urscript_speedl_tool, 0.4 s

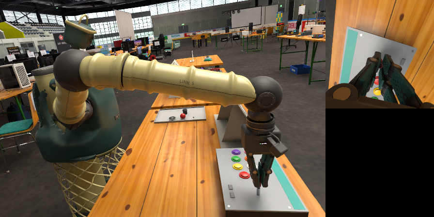R 211 393 453, 0 100 -1, -99 0 15, 8. Base. Camera 515, -5 34 94, 99 13 0

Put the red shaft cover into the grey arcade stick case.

speedl(in_tool([-0.002, -0.001, 0.023, 0.00, 0.00, 0.00]), a=5)
rq_move(255)
set_base([0.000, 0.000, 0.000])
